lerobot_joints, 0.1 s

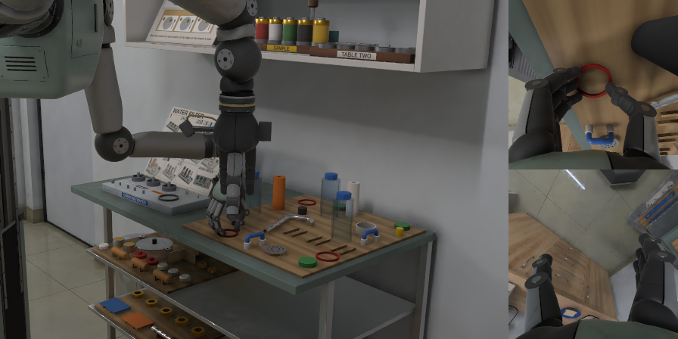R joints 116 53 -126 116 -70 7 59, 467 -302 321, 0 0 -100, 0 100 0, 126, tips 0 -75 145, 23 74 147, 0 74 147, -23 74 147. L joints 4 2 36 86 -65 -91 -123, 414 389 30, -1 0 -100, 88 47 -1, 42, tips 0 28 144, 23 -27 146, 0 -32 147, -23 -25 146. Torso joints 903. Base. Camera 518 -1309 614, -2 97 -23, 100 3 2
{"right_j1.pos": 116.2, "right_j2.pos": 53.3, "right_j3.pos": -126.3, "right_j4.pos": 115.8, "right_j5.pos": -70.2, "right_j6.pos": 7.5, "right_j7.pos": 58.9, "right_grip.pos": 100, "right_thumb_x.pos": 0.0, "right_thumb_y.pos": -75.3, "right_thumb_z.pos": 145.1, "right_index_x.pos": 23.0, "right_index_y.pos": 73.7, "right_index_z.pos": 146.7, "right_middle_x.pos": 0.0, "right_middle_y.pos": 73.7, "right_middle_z.pos": 146.7, "right_ring_x.pos": -23.0, "right_ring_y.pos": 73.7, "right_ring_z.pos": 146.7, "left_j1.pos": 3.6, "left_j2.pos": 1.8, "left_j3.pos": 35.9, "left_j4.pos": 85.9, "left_j5.pos": -64.6, "left_j6.pos": -90.7, "left_j7.pos": -123.3, "left_grip.pos": 33, "left_thumb_x.pos": 0.0, "left_thumb_y.pos": 27.9, "left_thumb_z.pos": 144.5, "left_index_x.pos": 23.0, "left_index_y.pos": -27.3, "left_index_z.pos": 146.5, "left_middle_x.pos": 0.0, "left_middle_y.pos": -31.9, "left_middle_z.pos": 146.8, "left_ring_x.pos": -23.0, "left_ring_y.pos": -24.5, "left_ring_z.pos": 146.0, "t1.pos": 903.5, "forward.pos": 0.0, "left.pos": 0.0, "turn_left.pos": 0.0}

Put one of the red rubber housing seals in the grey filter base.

{"right_j1.pos": 116.3, "right_j2.pos": 53.3, "right_j3.pos": -126.3, "right_j4.pos": 115.9, "right_j5.pos": -70.3, "right_j6.pos": 7.5, "right_j7.pos": 58.9, "right_grip.pos": 100, "right_thumb_x.pos": 0.0, "right_thumb_y.pos": -75.3, "right_thumb_z.pos": 145.1, "right_index_x.pos": 23.0, "right_index_y.pos": 73.6, "right_index_z.pos": 146.8, "right_middle_x.pos": 0.0, "right_middle_y.pos": 73.6, "right_middle_z.pos": 146.8, "right_ring_x.pos": -23.0, "right_ring_y.pos": 73.6, "right_ring_z.pos": 146.8, "left_j1.pos": 4.1, "left_j2.pos": -0.2, "left_j3.pos": 38.0, "left_j4.pos": 88.1, "left_j5.pos": -65.9, "left_j6.pos": -93.4, "left_j7.pos": -123.8, "left_grip.pos": 22, "left_thumb_x.pos": 0.0, "left_thumb_y.pos": 13.4, "left_thumb_z.pos": 140.0, "left_index_x.pos": 23.0, "left_index_y.pos": -20.4, "left_index_z.pos": 145.0, "left_middle_x.pos": 0.0, "left_middle_y.pos": -19.9, "left_middle_z.pos": 144.8, "left_ring_x.pos": -23.0, "left_ring_y.pos": -20.1, "left_ring_z.pos": 145.0, "t1.pos": 903.4, "forward.pos": 0.0, "left.pos": 0.0, "turn_left.pos": 0.0}
